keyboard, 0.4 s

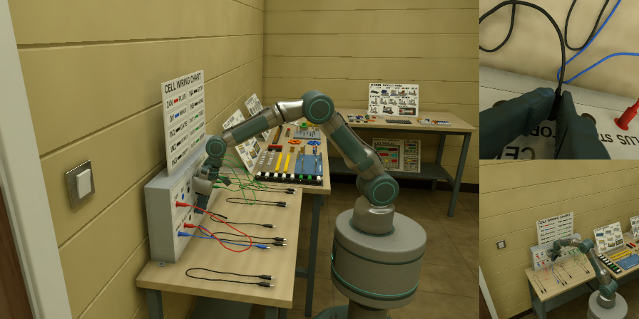R -148 624 1185, -26 96 -13, -17 -17 -97, 8. Base. Camera 716, 0 34 94, 100 0 0

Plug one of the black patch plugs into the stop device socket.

> d1 r1 w1 z10
